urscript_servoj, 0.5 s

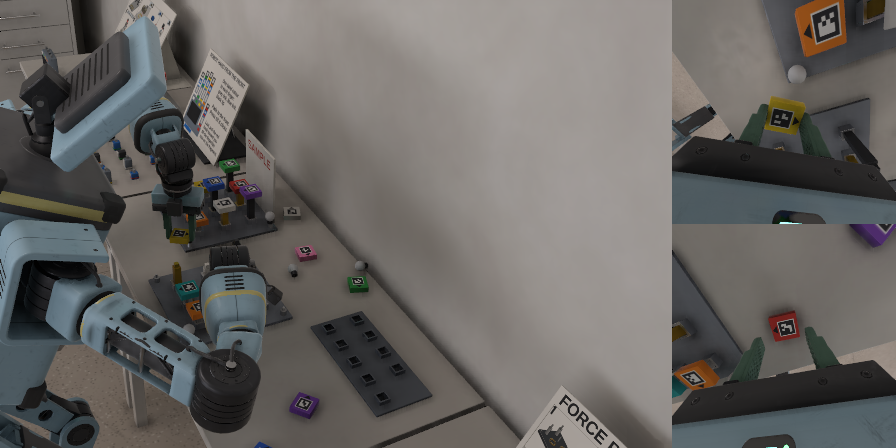R joints 98 62 -79 136 80 -92 80, 358 -251 60, 0 0 -100, -14 -99 0, 57. L joints 131 40 -111 126 -89 74 142, 394 151 76, 0 -1 -100, 84 -54 1, 44. Torso joints 403. Base. Camera -59 -1319 1114, 43 72 -55, 88 -48 6
servoj([1.7071, 1.0896, -1.3713, 2.3678, 1.3920, -1.6140, 1.4045]) # right
rq_move(122) # right
servoj([2.2777, 0.6952, -1.9369, 2.1982, -1.5497, 1.2864, 2.4716]) # left
rq_move(154) # left
set_torso([0.403])
set_base([0.000, 0.000, 0.0000])

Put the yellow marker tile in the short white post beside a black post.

servoj([1.7007, 1.0881, -1.3758, 2.3643, 1.3858, -1.6099, 1.4028]) # right
servoj([2.2914, 0.6790, -1.8942, 2.1782, -1.4965, 1.3216, 2.1175]) # left
rq_move(168) # left
set_torso([0.405])
